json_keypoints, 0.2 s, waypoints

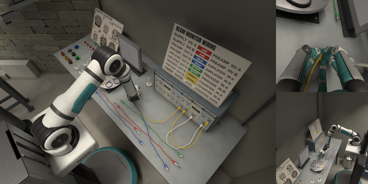R 599 192 25, 40 60 -69, 67 -71 -22, 11, tips 0 -13 145, 11 -4 144, 5 9 143, -8 16 146, -12 -8 145. Base. Camera 186 -435 1064, 34 46 -82, 74 -67 -7
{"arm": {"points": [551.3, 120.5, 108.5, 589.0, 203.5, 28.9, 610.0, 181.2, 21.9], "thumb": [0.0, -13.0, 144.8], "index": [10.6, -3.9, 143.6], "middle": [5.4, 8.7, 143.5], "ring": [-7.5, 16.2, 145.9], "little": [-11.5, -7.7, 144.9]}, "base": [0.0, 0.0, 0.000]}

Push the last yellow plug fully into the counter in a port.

{"arm": {"points": [551.8, 119.8, 124.1, 593.5, 198.9, 43.5, 606.9, 184.8, 39.0], "thumb": [0.0, -7.0, 141.8], "index": [3.6, -0.9, 139.6], "middle": [1.4, 2.7, 139.5], "ring": [-2.5, 3.2, 138.9], "little": [-2.5, -0.7, 138.9]}, "base": [0.1, 0.0, 0.000]}
